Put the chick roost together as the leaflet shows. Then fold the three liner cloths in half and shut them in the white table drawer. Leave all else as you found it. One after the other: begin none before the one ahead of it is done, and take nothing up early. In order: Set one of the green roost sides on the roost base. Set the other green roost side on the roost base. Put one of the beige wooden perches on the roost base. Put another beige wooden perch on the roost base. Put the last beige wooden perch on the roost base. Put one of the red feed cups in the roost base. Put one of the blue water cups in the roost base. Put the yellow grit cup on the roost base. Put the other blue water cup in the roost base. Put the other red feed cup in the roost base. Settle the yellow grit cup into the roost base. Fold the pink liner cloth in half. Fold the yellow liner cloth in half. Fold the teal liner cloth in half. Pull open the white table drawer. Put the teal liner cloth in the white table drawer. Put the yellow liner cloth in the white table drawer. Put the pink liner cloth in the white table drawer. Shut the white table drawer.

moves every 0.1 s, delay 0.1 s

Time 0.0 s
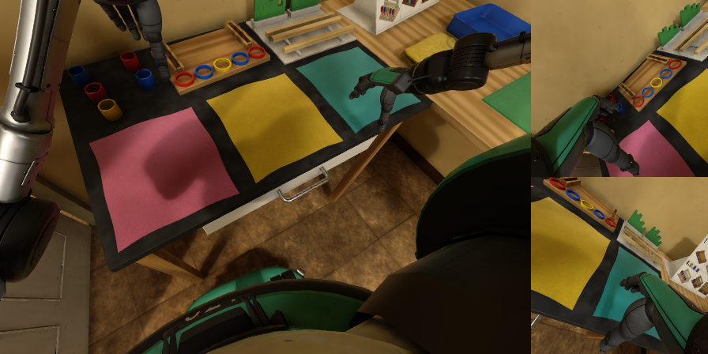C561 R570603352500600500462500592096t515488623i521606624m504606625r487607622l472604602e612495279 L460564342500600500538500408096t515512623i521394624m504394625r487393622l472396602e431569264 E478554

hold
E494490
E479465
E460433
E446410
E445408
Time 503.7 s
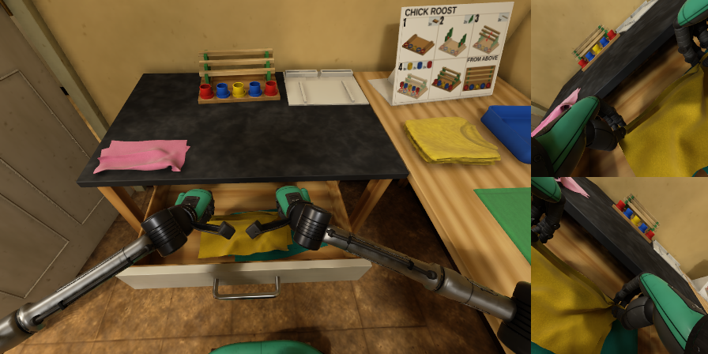C550 R515637332499598520483480597000t516541623i521556626m504556625r487549622l472551609e596589258 L465637329499598519493519402000t515455622i520443626m504446624r488450621l473449610e402589236 E497542

R500510512510500501500 L500510511510501501500
R500508508508500501500 L499507508508500501500
R500507507507500501500 L500506507507500500500
L500504505
R500501502 L499501502502500500500
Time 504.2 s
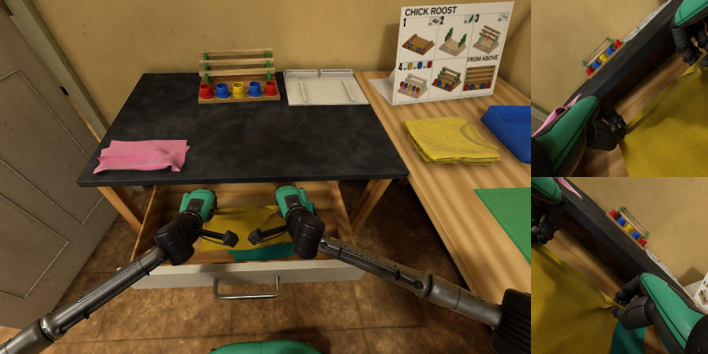C550 R515642339497593536484464592000t516541623i521556626m504556625r487549622l472551609e594591256 L465642336498593536492535407000t515455622i520443626m504446624r488450621l473449610e406592234 E497542

L499500500
hold
hold
hold
R499500499501499499500t502521490i499485494m501493496r500502500l500501500 L501500499t503481491i500517493m500504498r500499500l500498500
R499500497t500507497i499496498m500501499r499510501l499508501 Lt501497498i500505497m500496500r499492501l498492500e499498501
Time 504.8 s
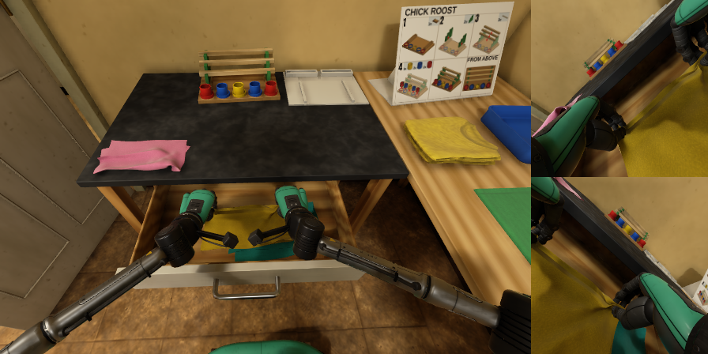C550 R515643339497593537484463591000t516541623i521556626m504556625r487549622l472551609e593591256 L465643336498593537492537407000t515455622i520443626m504446624r488450621l473449610e406593234 E497542

R499499497500500499500t499489501i499509500m500510500r500516501l499516501 L500499498t500515502i500490500m500488501r500484501l499485501
R500498498499500499500t499483502i499513500m500511500r500517501l500515500 Lt499521502i499487499m500485501r500482500l500484500
R500498498t499481502i500514500m500512500r501509499 L500499498499500500500t499522502i500487499m500488501
R500496497498500500500t499490501i500507500m500506500r500507499l501507499 L500496497498500500500t499511501i500494500l501494499
R500487490496500500500 L501486490496500500500r500498500l500496499
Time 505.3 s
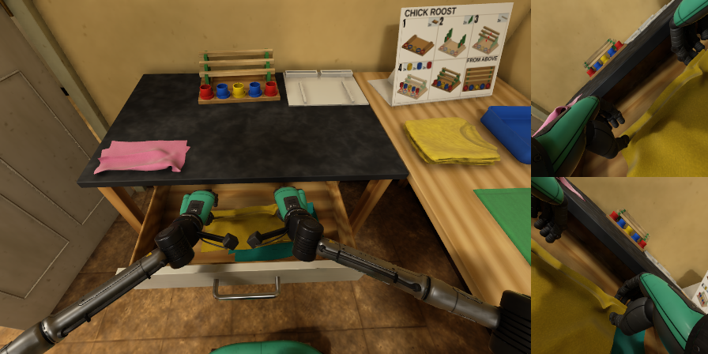C550 R515642339499593537482463591026t515527624i521568626m504568625r487567622l472568610e594591256 L465643336498593537492537407026t515473624i521432625m504432625r488432622l472432610e406592234 E497542

R501477485494500500500 L501476484494500499500
R501470483491500500500 L501469483491499499500t500499500
R501469486489500499500 L500469486489500500500
R500479492 L500480492492500500500
L500493497
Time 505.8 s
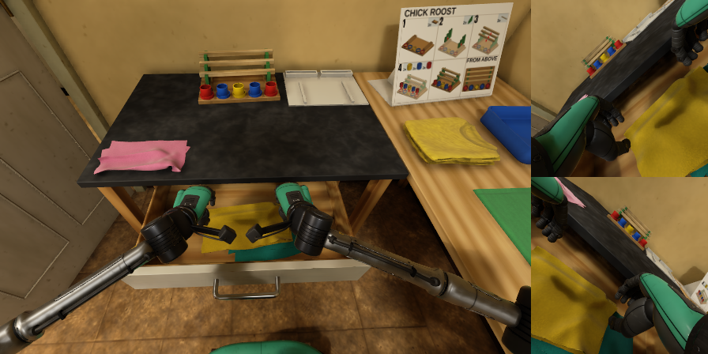C550 R515632332499597525482475595032t515523625i521570625m504570625r487571622l472572609e597588258 L466631329499597526493526404032t515476624i521430626m504429625r488430622l472428609e401588235 E497542

R500499500499500500500 Lm500501500
Re501498504
L501499500
hold
R499498500t500498500i500502500m500502500r500502500l500503500 L500497500
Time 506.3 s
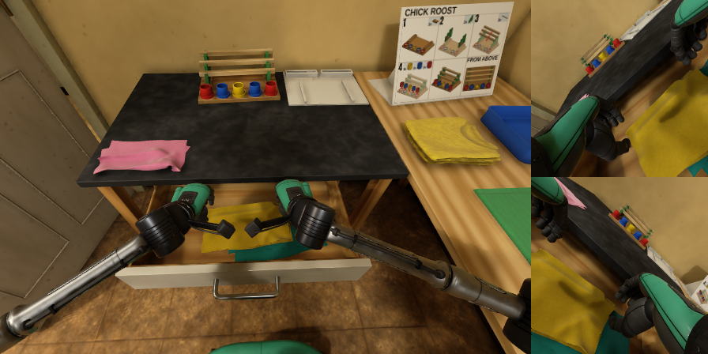C550 R515629331499597523482477596032t515523625i521570625m504570625r487571622l472572609e598587259 L466629328499597523493523403031t515476624i521430626m504430625r488430622l472428609e400588236 E497542

R498488499497500500500t500493500i500508500m500508500r500508500l500508500 L497487500497500500500e494492507
R495476499494501500500t500490500i500510500m500510500r500510500l501508500 L495476499494500500500
R494469499492501500500l500507500 L493469500493501500500
R492469500492500499500l500504500 L492469500492501499500
R488470507493500499500 L487469508492500500500
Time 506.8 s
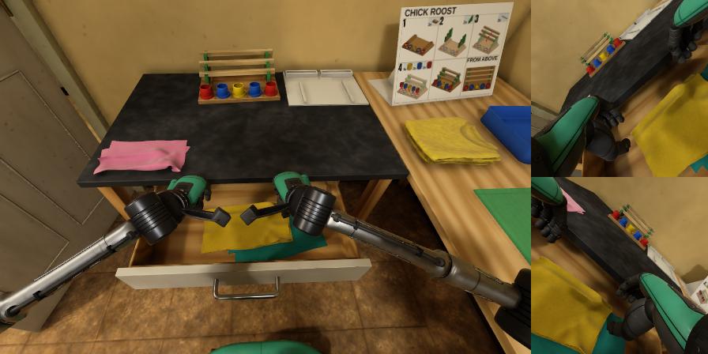C550 R513622330499599516483484597050t515514625i521579626m504580625r487580622l473581609e596586262 L464622327499599517493516402031t515476624i521430626m504430625r488430622l472428609e398584239 E497542

R482470513494500500500 L482470516493500500500
R479470517494500500500 L478471522494500500500
R478472519494500499500 L477474523494500499500
R475481520496500499500e469491527 L474483526495500500500
R471492521498500500500e469492522 L471492529497500500500
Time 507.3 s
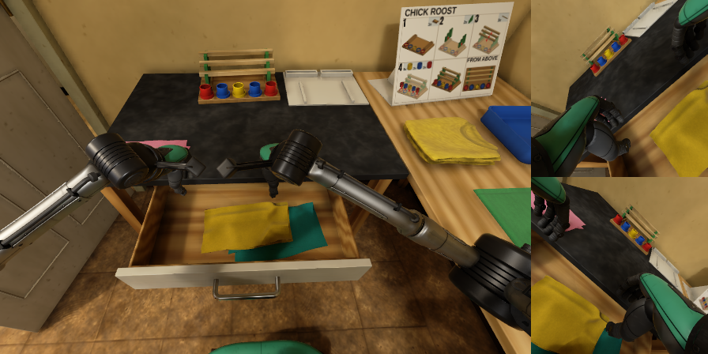C550 R505607336500600505483496598052t515513625i521580626m504581625r487581622l472583609e584584275 L455607335500600504493504400031t515476624i521430626m504430625r488430622l472428609e395578247 E497542

R469498522 L469497531498499500500
R469498523499500501500 L469497531498499500500
R469498523 L469497531498500500500
R469498523500499500500 L469497531498500500500
R469499522 L469498530498500500500
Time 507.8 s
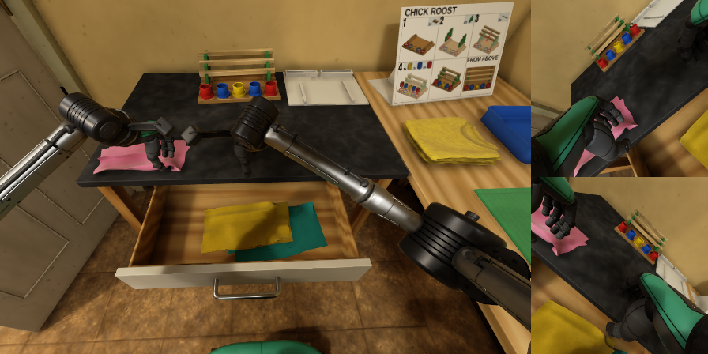C550 R489604347500600501483499599052t515513625i521580625m504581625r487581622l472583609e567580284 L439604350500600499493499400031t515476624i521430626m504430625r488430622l472428609e396574254 E497542

R470499522500500500500 L469499529498499500500
R470499522 L469499530
R471498521500500501500 L471498528499500500500
R481499514 L482498518499500500500
L493499507
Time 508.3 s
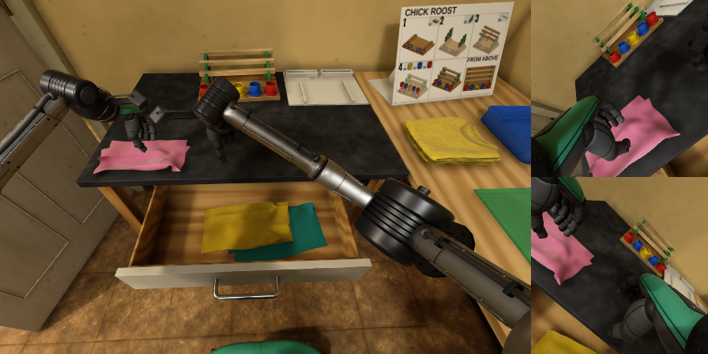C550 R474604358501600499482501598052t515513625i521580626m504581625r487581622l472583609e549572289 L424604365501600495493495400031t515476624i521430626m504430625r488430622l472428609e400570263 E497542

hold
hold
hold
hold
hold
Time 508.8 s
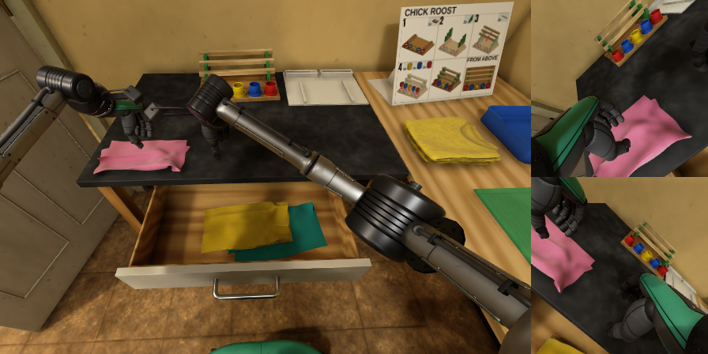C550 R472603360500600500482500598052t515513625i521580626m504581625r487581622l472583609e547571290 L422603367501600494493494400031t515476624i521430626m504430625r488430622l472428609e400569265 E497542

L500500500
hold
R500500500
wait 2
R500499500 B500503500
B500513500
B500527499
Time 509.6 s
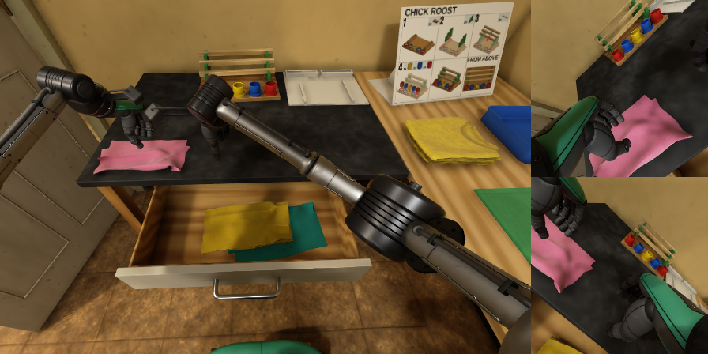C550 R472604360500600500482500598052t515513625i521580626m504581625r487581622l472583609e546572289 L422604367500600494494494400031t515476624i521430626m504430625r488430622l472428609e400569265 E497542

B500539498
B501547498
B501550499
B501548498
B500541498
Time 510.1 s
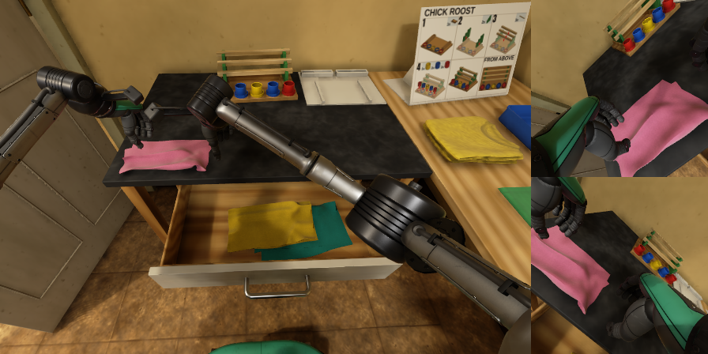C550 R472604360500600500482500598052t515513625i521580626m504581625r487581622l472583609e547571290 L422604367501600494494495400031t515476624i521430626m504430625r488430622l472428609e401569265 E497542

B500531499
B500517500
hold
hold
hold
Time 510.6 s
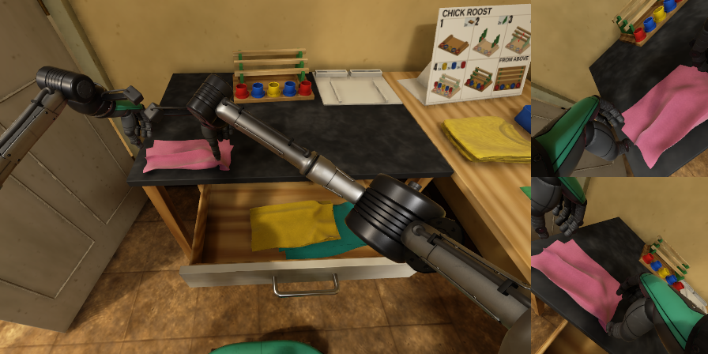C550 R472604360501600500482500598052t515513625i521580626m504581625r487581622l472583609e548571290 L422604367501600494494495400031t515476624i521430626m504430625r488430622l472428609e402569265 E497542

hold
hold
hold
hold
R501500499t500502500i500499500m500499500r500499500 L501501499t500501500m500499500r500499500
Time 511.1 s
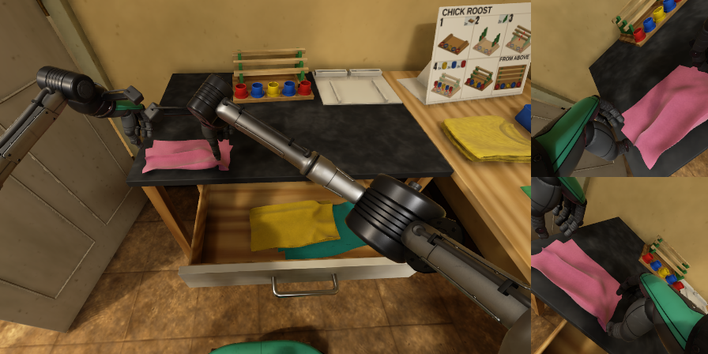C550 R472604360500600500482500598052t515513625i521580626m504581625r487581622l472583609e547571290 L422604367501600494494495400031t515476624i521430626m504430625r488430622l472428609e401569265 E497542

R501505497m500498500r500495500l500495500 L502509496502500500500t500503500i500497500m500496500r500497500l500497500
R501511494t501509499i500496500 L502519492503500500500r500497500
R502514492501500500500t500502500i500498500m500498500r500498500l500499500 L503524490504500500500m500498500
R502512493t500505500i500497500m500498500r500499500l500499500 L503522490504500501500
R501508495t501514498i500492499m500494499 L502514494
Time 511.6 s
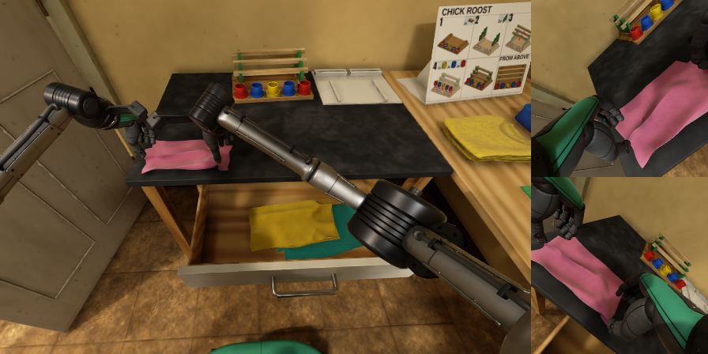C550 R472607358500600500482500598044t515519624i521577626m504579625r487577622l472579609e548574288 L423610365500600498494498400037t515479624i521427626m504427625r488427622l472425609e399572260 E497542

Rt500502500i500498500m500499500l500499500 L501505498501500500500
Rt500496500m500499500
R500500500
L500500499
Rt500498500 L500503499
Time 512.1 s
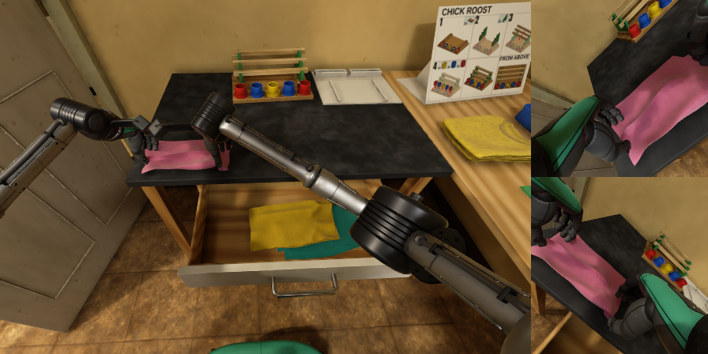C550 R472609357500600501482499598040t515520624i521575625m504576625r487576622l472578609e549575287 L423614363500600500494500400037t515479624i521427626m504427625r488427622l472425609e398574258 E497542

L499507500
L499510501
L499509501
L500506500
L500503500
